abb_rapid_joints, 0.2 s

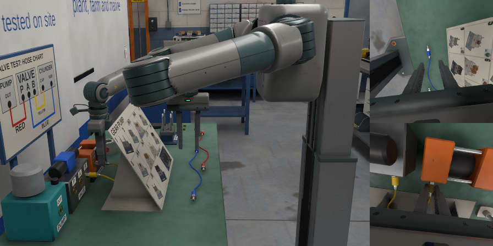R joints 75 7 -93 64 -101 79 58, 689 2 72, 0 0 -100, 0 -100 0, 15. L joints 81 37 -95 143 77 -90 17, 364 139 186, 0 0 -100, 100 0 0, 40. Torso joints 802. Base. Camera 307 1303 607, 6 -96 -29, -100 -5 -2
T_ROB_R: MoveAbsJ [74.9,7.4,-93.1,63.9,-101.3,78.9,57.8], vmax, fine, tool0;
T_ROB_R: g_MoveTo 15.1;
T_ROB_L: MoveAbsJ [80.6,36.7,-95.0,143.3,77.0,-89.8,16.9], vmax, fine, tool0;
T_ROB_L: g_MoveTo 40.2;
Set_torso [801.9];
Set_base [0.0,0.0,0.0];

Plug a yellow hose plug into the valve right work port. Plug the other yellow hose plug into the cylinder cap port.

T_ROB_R: MoveAbsJ [75.0,7.0,-93.1,62.7,-101.4,78.7,57.2], vmax, fine, tool0;
T_ROB_R: g_MoveTo 0.6;
T_ROB_L: MoveAbsJ [80.6,36.7,-95.0,143.2,77.1,-89.7,16.8], vmax, fine, tool0;
Set_base [-0.1,0.0,0.0];
